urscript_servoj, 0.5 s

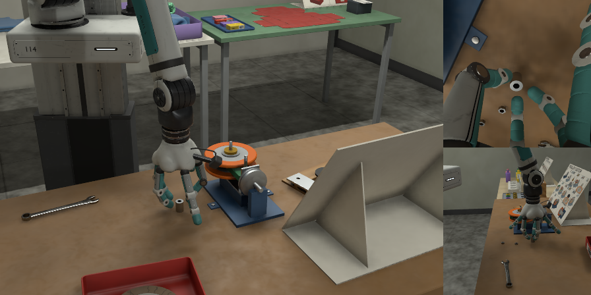R joints -40 50 108 1 22 125, 430 316 34, 0 0 -100, 9 -100 0, 31, tips 0 -24 146, 109 -35 133, 14 19 147, -14 19 147, -112 -36 130. Torso joints 861. Camera 1439 381 664, -89 3 -45, 3 100 1
servoj([-0.7023, 0.8703, 1.8804, 0.0137, 0.3908, 2.1738])
rq_move(205)
set_thumb([0.000, -0.024, 0.146])
set_index([0.109, -0.035, 0.133])
set_middle([0.014, 0.019, 0.147])
set_ring([-0.014, 0.019, 0.147])
set_little([-0.112, -0.036, 0.130])
set_torso([0.861])

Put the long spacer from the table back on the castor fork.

servoj([-0.7022, 0.8879, 1.8676, 0.0137, 0.3842, 2.1735])
rq_move(207)
set_thumb([0.000, -0.022, 0.147])
set_index([0.112, -0.036, 0.129])
set_middle([0.014, 0.019, 0.146])
set_ring([-0.014, 0.018, 0.147])
set_little([-0.113, -0.037, 0.129])
